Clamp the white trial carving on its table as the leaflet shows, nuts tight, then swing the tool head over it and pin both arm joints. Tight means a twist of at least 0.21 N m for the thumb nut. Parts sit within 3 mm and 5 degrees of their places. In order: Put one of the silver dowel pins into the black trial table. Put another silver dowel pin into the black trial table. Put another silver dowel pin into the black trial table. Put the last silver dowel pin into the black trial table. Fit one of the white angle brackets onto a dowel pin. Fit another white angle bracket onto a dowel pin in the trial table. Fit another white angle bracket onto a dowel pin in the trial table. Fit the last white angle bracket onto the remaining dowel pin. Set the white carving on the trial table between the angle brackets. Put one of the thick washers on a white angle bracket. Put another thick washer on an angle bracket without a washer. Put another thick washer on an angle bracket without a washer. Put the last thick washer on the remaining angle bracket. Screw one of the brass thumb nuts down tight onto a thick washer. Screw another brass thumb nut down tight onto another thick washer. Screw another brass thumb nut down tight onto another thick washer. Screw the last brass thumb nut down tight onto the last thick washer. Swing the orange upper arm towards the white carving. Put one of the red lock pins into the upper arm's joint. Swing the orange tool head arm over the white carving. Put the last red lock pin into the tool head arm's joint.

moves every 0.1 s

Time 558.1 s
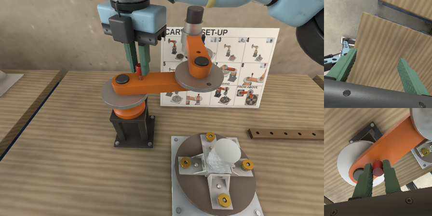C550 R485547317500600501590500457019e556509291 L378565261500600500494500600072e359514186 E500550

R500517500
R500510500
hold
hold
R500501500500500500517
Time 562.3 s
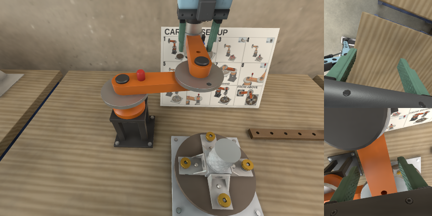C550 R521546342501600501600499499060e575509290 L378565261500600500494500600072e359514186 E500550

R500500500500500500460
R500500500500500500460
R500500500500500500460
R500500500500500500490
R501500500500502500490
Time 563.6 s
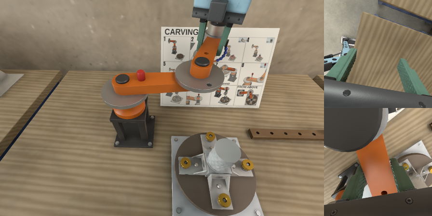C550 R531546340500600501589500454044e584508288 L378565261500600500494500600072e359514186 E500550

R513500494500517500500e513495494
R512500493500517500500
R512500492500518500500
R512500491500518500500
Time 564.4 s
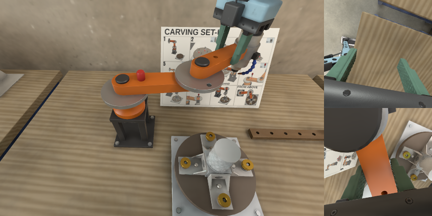C550 R540546331500600501551500414044e597506282 L378565261500600500494500600072e359514186 E500550

R507500488500518500500
R506500488500518500500
R505500487499518500500e509494492
R504500487499518500500
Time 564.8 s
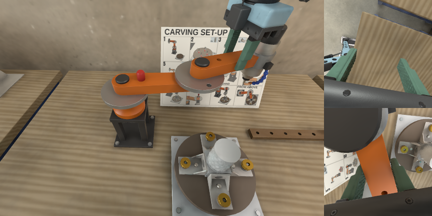C550 R542546325500600501525501403044e601505278 L378565261500600500494500600072e359514186 E500550

R503500486500518500500
R502499486500518500500
R500499486499519500500
R499499487499519500500
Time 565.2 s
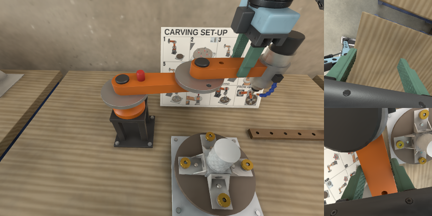C550 R543546319500600501497501400044e605503275 L378565261500600500494500600072e359514186 E500550

R498499486500518500500
R497499486500518500500
R496499487500518500500e502493494
R495499487500518500500e501492494
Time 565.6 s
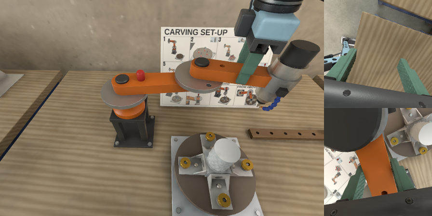C550 R542546313501600501470501405044e607501273 L378565261500600500494500600072e359514186 E500550

R494499487500518501500e501493495
R492499487500518501500e500497498
R491499488500518500500e500502501
R491499489500517500500e499502502
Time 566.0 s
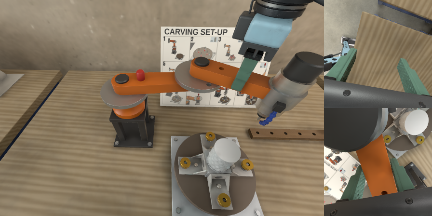C550 R540546307501600500444501417044e607500271 L378565261500600500494500600072e359514186 E500550

R490499489500517500500
R489499490500518501500
R488499490500518501500e496500503
R488499491500517500500e495503506
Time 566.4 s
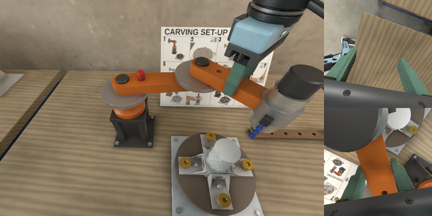C550 R536546303500600501423501436044e606499272 L378565261500600500494500600072e359514186 E500550

R487499492500517500500e493498504
R486499493500517500500e492497504
R486499493500517500500e492501506
R487499495500514501500e493502506
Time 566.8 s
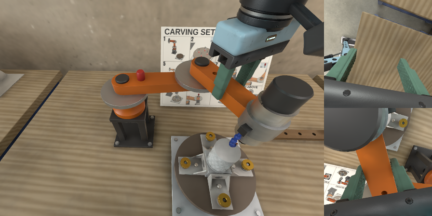C550 R530546299500600500409501459044e603499274 L378565261500600500494500600072e359514186 E500550

R489499497500511501500
R492499498500507501500
hold
hold
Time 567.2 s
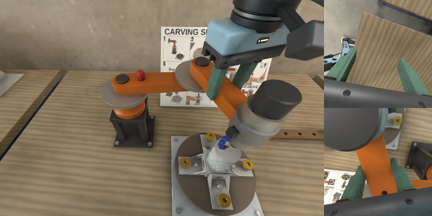C550 R528546298500600500405500468044e601498275 L378565261500600500494500600072e359514186 E500550

hold
hold
R498499500500500500500
R497499500
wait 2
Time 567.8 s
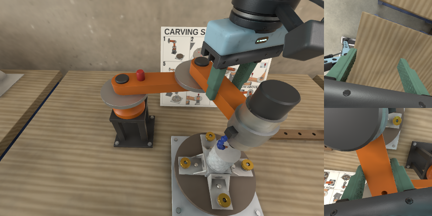C550 R528546298500600500405500469044e601498275 L378565261500600500494500600072e359514186 E500550

R498499500500499500529
hold
hold
hold
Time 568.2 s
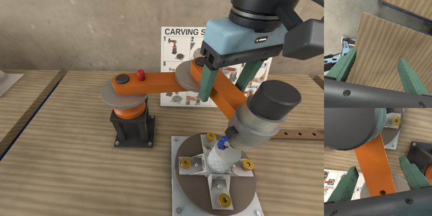C550 R528546298500600500405500469072e601498275 L378565261500600500494500600072e359514186 E500550

R500499501
R500489500
R502478500
R512472501
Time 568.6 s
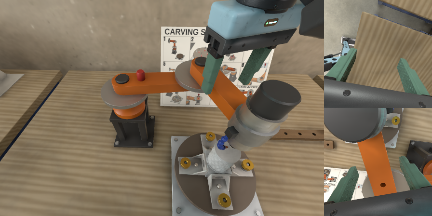C550 R529539298500600500405500468073e601496274 L378565261500600500494500600072e359514186 E500550

R524474503500501500500
R538486505
R548499506500501500500
R552509506500501500500e536517479
